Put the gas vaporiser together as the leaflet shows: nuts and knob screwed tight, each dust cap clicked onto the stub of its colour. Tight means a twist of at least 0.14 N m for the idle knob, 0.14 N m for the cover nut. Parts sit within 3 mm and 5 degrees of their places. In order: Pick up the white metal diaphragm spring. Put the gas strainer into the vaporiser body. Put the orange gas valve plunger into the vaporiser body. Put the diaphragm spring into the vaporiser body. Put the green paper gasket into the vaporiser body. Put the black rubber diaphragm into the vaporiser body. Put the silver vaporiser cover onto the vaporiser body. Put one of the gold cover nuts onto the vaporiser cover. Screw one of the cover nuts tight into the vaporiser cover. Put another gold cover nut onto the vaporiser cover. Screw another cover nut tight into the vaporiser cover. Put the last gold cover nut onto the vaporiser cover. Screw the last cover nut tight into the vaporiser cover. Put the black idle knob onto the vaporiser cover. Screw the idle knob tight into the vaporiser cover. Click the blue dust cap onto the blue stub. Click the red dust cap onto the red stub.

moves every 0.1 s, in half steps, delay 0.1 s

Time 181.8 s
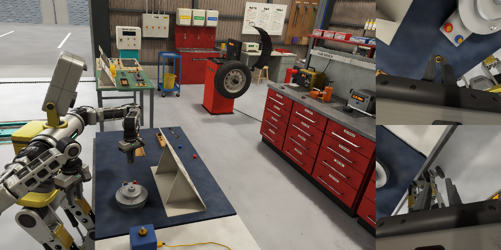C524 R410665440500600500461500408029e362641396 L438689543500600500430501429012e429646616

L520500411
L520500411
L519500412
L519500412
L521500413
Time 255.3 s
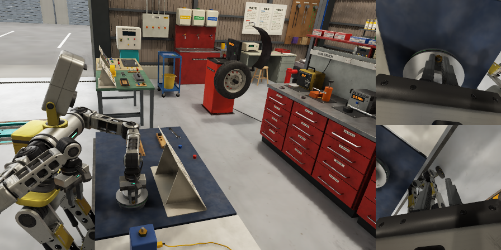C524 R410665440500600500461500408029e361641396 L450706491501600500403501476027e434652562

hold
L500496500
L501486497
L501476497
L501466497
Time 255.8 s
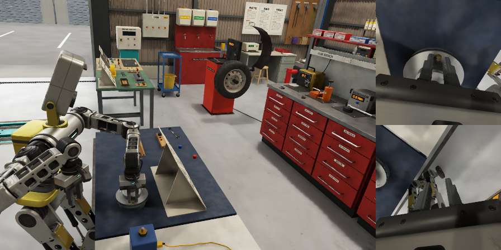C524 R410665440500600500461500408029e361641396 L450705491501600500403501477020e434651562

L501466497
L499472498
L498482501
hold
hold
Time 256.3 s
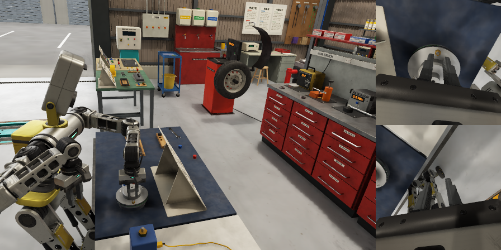C524 R410665440500600500461500408029e361641396 L450698491501600500403501477020e435648561

hold
L500482500
L500462504
L496456524
L492464547
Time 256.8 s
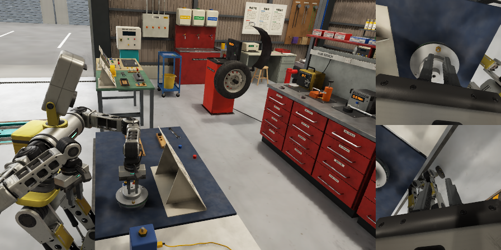C524 R410665440500600500461500408029e361641396 L450692491501600500403501477020e435646562

L487478572
L481490583
L476498586
L475502584e501502582
L476502586
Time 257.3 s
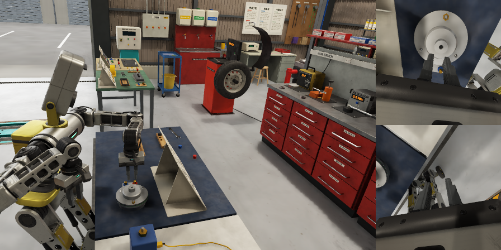C524 R410665440500600500461500408029e361641396 L445688511501600499403501477020e437645580

L479502587
L480502586
L480504586
L480502586
L480498586
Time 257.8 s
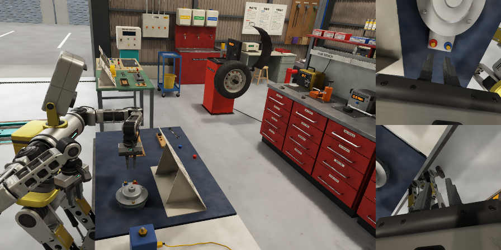C524 R410665440500600500461500408029e362641396 L440689535501600499403501477020e434647604

L479498587
L478500585501498502500
L484500584501490502500
L491498585503482501500e445490573
Re500500500 L499500588503476501500e437492572
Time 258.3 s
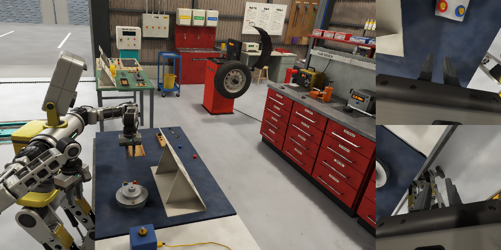C524 R410665440500600500461500408029e362641396 L435688558501600499404501472020e423648625

L503504590500470500500
L504504588500466500500
L502500584500466500500
L501504582501468502500
L501504582501468502500
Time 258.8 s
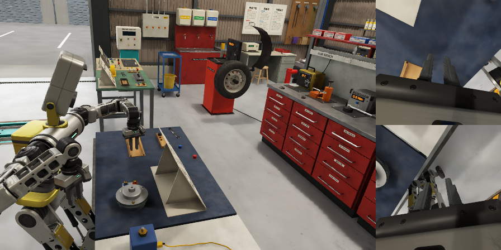C524 R410665440500600500461500408029e362641396 L435689581501600499416500446020e404647643

L500502585502466499500
L499500588502466499500
L500500589500466500500
L505502589501468502500
L515508589501476502500
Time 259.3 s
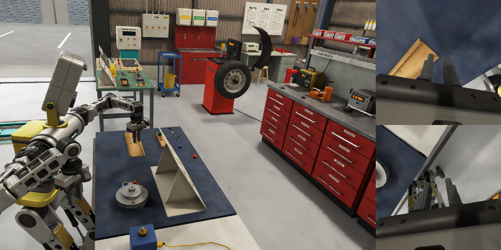C524 R410665440500600500461500408029e362641396 L435689605501600500437500422020e384646652

L524512584500482500500
L535512579
L543512577502498499500
L545516576
L544518574
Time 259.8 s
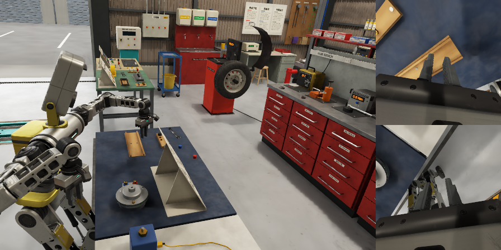C524 R410665440500600500461500408029e362641396 L444692627500600500446500416020e377645654

L544516574
L547514575
L548516577
L548520577e536500491
L548518574
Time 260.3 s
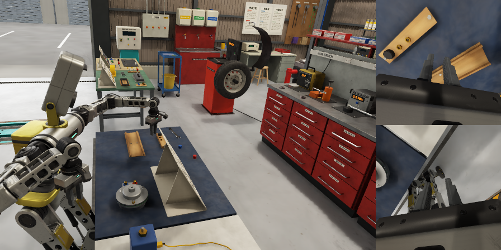C524 R410665440500600500461500408029e362641396 L456697647500600500446500416020e383647653

L550518569
L540534554
L528548538
L514550520
L505544506
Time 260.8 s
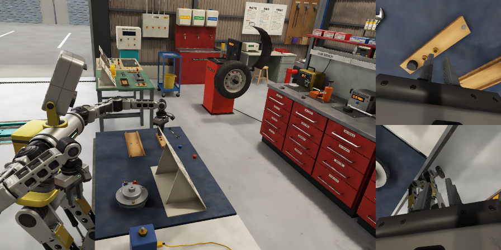C524 R410665440500600500461500408029e361641396 L466706662500600500445500416020e394649648

L502526499
hold
hold
hold
L500500500500500500504
L501502502
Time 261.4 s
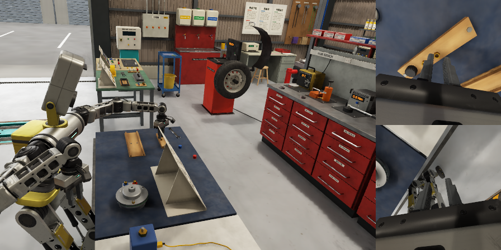C524 R410665440500600500461500408029e361641396 L466711662500600500445500416020e395651648

L499504503500498500500
L499504503
L500504504500498500500
L500506504500498500500
L501508502500498500500
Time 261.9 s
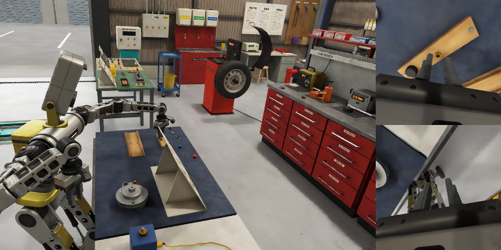C524 R410665440500600500461500408029e361641396 L466711663500600500446500416024e396651648

L501508502500498500500
L500508500
L498508501
L499506503
L501506502
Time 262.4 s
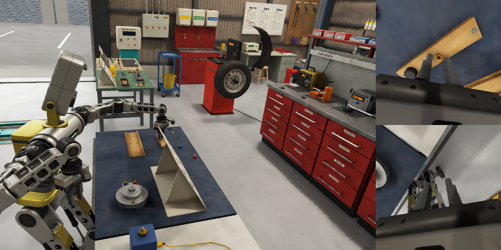C524 R410665440500600500461500408029e361641396 L466714663500600500447500415024e396652647

hold
L500502500
hold
hold
hold
L502502499500500500496
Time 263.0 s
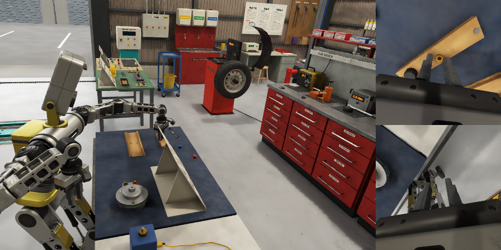C524 R410665440500600500461500408029e361641396 L466715664500600500447500415024e396652647

hold
L501502497
hold
L500500500
hold
hold
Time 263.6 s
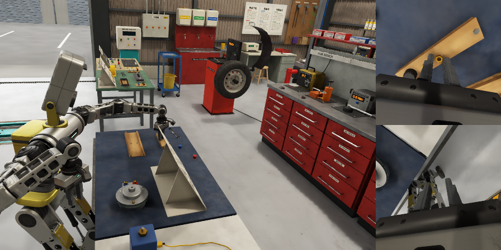C524 R410665440500600500461500408029e361641396 L466715663500600500447500415020e396653647

hold
L500500500500500500487
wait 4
L500500500500500500495
hold
hold
L500482500
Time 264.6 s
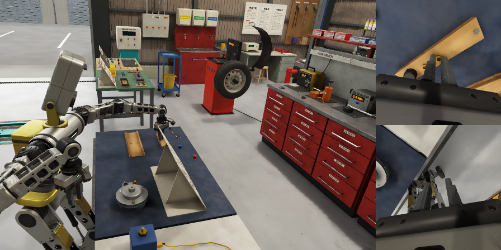C524 R410665440500600500461500408029e361641396 L466715663500600500447500415012e396653647

L500460500
L498436496
L491428487500498500500
L480440465500492500500
L468460445500488500500
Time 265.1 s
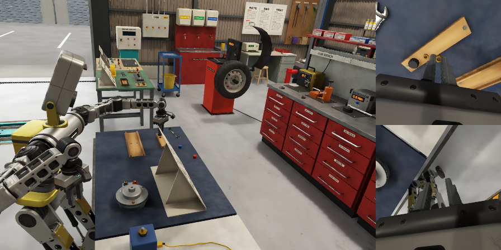C524 R410665440500600500461500408029e361641396 L465701661501600501449501414012e394649648

L459478431499486503500
L455486424498484501500
L452488419498484501500
L452488417498484501500
L452486417498484501500
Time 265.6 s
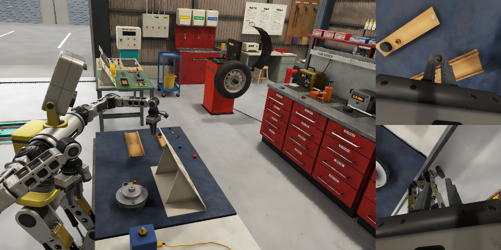C524 R410665440500600500461500408029e361641396 L454695642501600501461501408012e383647653

L451486420498484501500
L451484424498484501500
L452484426499484503500
L454484422498484501500
L459488418498484501500
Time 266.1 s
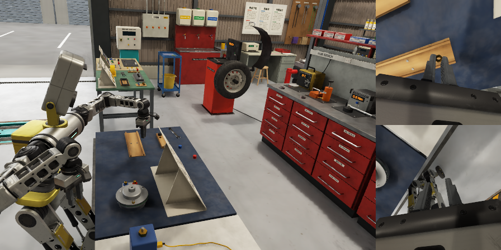C524 R410665440500600500461500408029e361641396 L441691621500600501475501403012e377645654

L470494414498482501500
Re500502500 L484498410498480501500e546502488
L487498408498478501500e557500485
L486496409498478501500
L486498411498480501500
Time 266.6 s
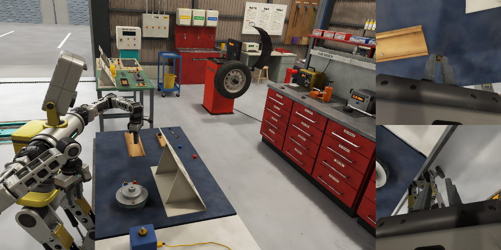C524 R410665440500600500461500408029e362641396 L434689598500600501493501400012e386646652

L492500412500480500500
L494502411500478500500
L492502412498478501500
L490500413498478501500e571498451
L492498412500480500500e572494444
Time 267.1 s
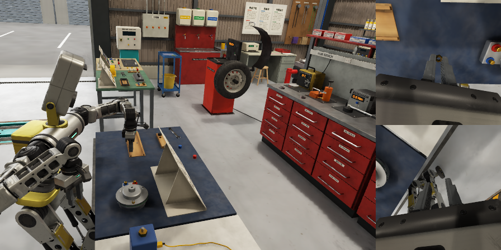C524 R410665440500600500461500408029e362641396 L431690574500600501512501401012e406648642

L493498410500480500500
L495502409498480501500
L498502407497486499500
L501500408
L502498410
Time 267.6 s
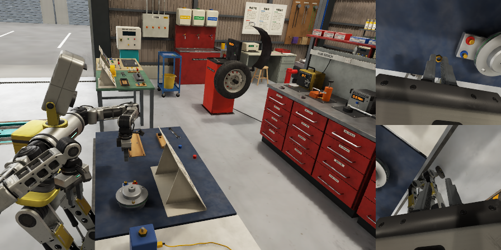C524 R410665440500600500461500408029e361641396 L430690549500600500528500404012e425647623

L503498411500500500500
L503498411
L502500410e528490412
L500502406
L500504406
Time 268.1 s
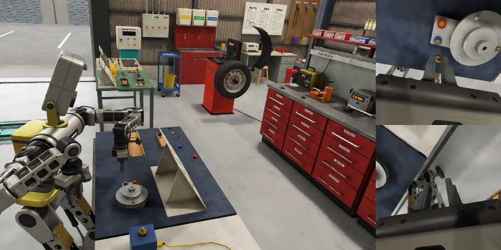C524 R410665440500600500461500408029e362641396 L431689525500600501528501404012e435646598

L503516420
L504528440
L503538470
L501538493
L501524502
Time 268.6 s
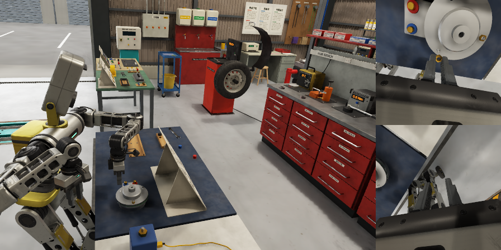C524 R410665440500600500461500408029e362641396 L431696509500600501528501404012e437648580

hold
L500502500
hold
hold
L500504500
L500508500
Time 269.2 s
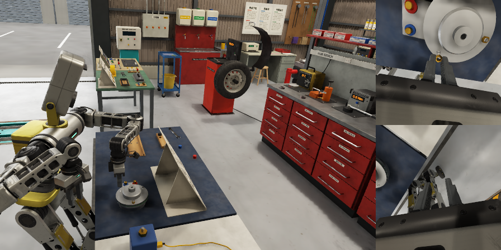C524 R410665440500600500461500408029e362641396 L431698509500600500528500404012e437650581

L500514500
L499516498
L497516499
L497516499
L500514500
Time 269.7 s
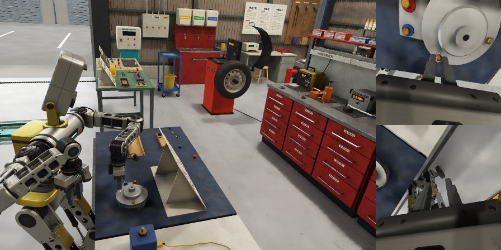C524 R410665440500600500461500408029e362641396 L431702509500600500528500404012e437651581

L500510500
hold
hold
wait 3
L500502500
L498504501
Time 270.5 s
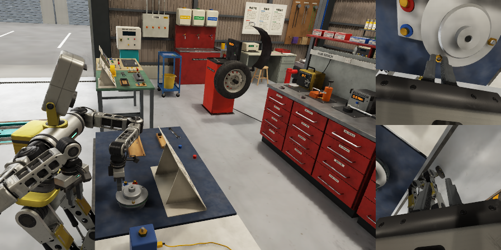C524 R410665440500600500461500408029e362641396 L431704509500600500528500404012e437653581

hold
L500502500
L500504500
hold
L500502500
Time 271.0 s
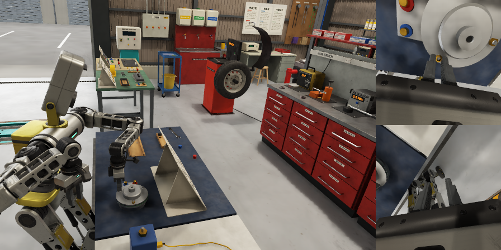C524 R410665440500600500461500408029e362641396 L430705509500600500528500404012e437653581

L500502500
L500504500
hold
L498502501
L500500500
hold
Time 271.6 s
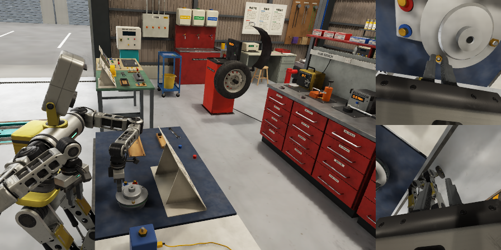C524 R410665440500600500461500408029e362641396 L430705509500600500528500404012e437653581

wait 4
L498500501
L498500501500504500500
L498500501500530500500
L498500501500556500500
L498500501500568500500
L498502501500570500500
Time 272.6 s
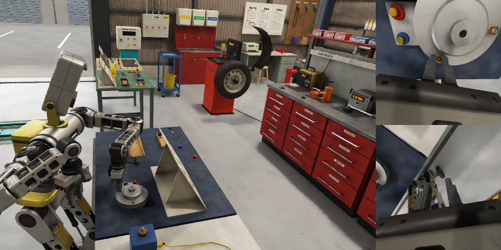C524 R410665440500600500461500408029e362641396 L430705509500600500500500400012e437653581

L500502500500570500500
L500502500500570500500
L500502500500570500500
L501502497500566500500
L501502497500542500500
